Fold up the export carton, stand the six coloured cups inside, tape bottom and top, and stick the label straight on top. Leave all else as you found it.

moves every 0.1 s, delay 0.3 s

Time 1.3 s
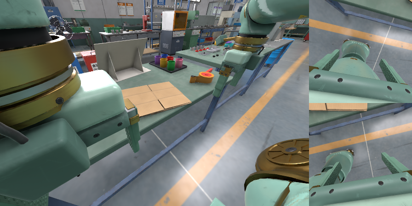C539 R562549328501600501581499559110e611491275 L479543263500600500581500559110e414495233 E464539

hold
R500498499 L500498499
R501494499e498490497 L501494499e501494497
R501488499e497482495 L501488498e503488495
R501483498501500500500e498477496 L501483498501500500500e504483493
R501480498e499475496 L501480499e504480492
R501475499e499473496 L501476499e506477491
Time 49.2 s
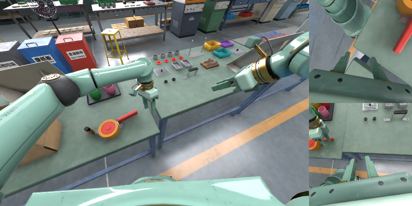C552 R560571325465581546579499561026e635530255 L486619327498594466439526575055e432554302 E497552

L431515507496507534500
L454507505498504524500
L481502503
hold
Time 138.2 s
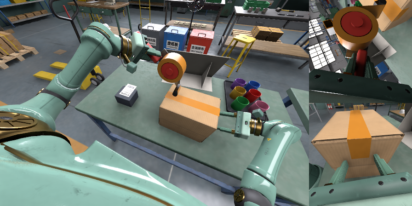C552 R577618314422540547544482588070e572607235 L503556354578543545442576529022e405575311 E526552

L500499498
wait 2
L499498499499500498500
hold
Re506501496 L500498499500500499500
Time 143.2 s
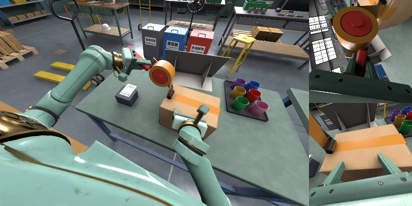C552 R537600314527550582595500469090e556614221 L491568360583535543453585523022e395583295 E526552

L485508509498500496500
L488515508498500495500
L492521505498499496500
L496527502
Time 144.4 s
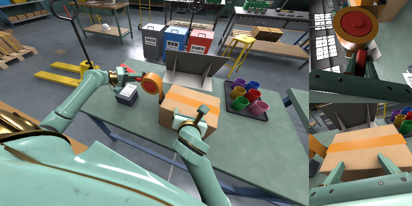C552 R537600314527550582595500468090e556614221 L481590364586529542460590519022e398594282 E526552

L504498498499501497500
hold
hold
hold
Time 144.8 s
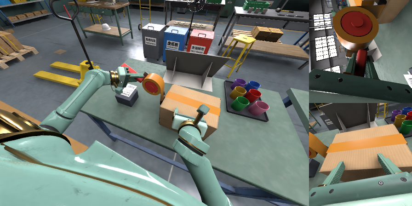C552 R537600314527550582595500468090e557614221 L482590364586530542459589520022e398594282 E526552

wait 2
L504498499
L504497499
L504494498
L504491498
L504488498
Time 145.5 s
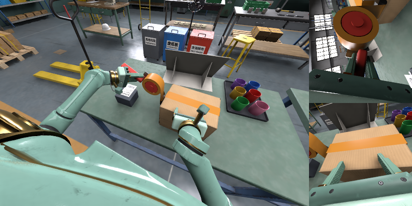C552 R537600314527550582595500469090e556614221 L482590364586530542459589520022e399594282 E526552

L504487498
L504487498
L504487498
L503488498
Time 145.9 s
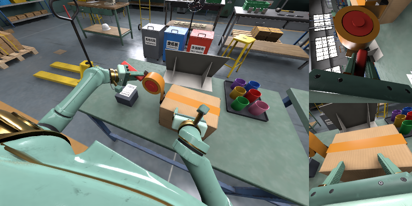C552 R537600314527550582595500469090e556614221 L483586363585530542459589520023e397592284 E526552

L503489499
hold
L503496499
hold
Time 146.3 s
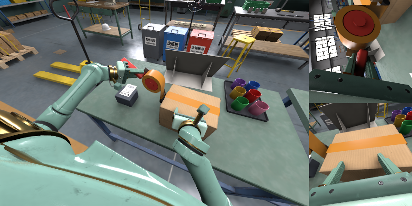C552 R537600314527550582595500469090e556614221 L483582363586530542459589520023e396590286 E526552

hold
L496501502499500497500
L492504504499499499500
L498501501503499506500
L509495495506500513500
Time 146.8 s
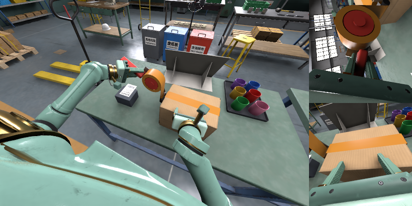C552 R537600314527550582595500469090e556614221 L482582363586529542460589520023e396591285 E526552

L519489490507501516500e500485523
L525485488508501517500e506485529
L525483488508500516500e511485531
L519483492506500513500e512486529
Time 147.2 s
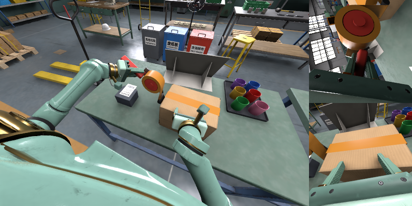C552 R537600314527550582595500468090e556614221 L486581362579541545444578527023e395586291 E526552

L498485502502501504500
L477487509497501494500
L469487505494500488500
L470486498494499486500e480500472
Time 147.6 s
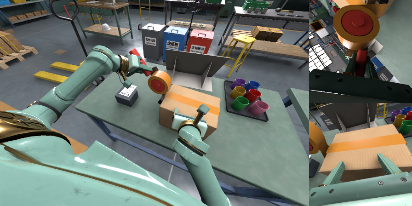C552 R537600314527550582595500468090e556614221 L493574359570552550430563533022e398581301 E526552

L474487494493499485500
L475487493493499484500
L475487494493499484500
L476488494493499485500
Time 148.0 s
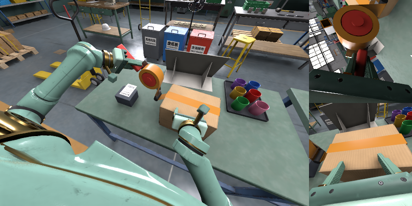C552 R537600314527550582595500469090e556614221 L480569359578543545442577528022e389577294 E526552

L486493497496499491500
L496497500
L501499501499500499500
hold
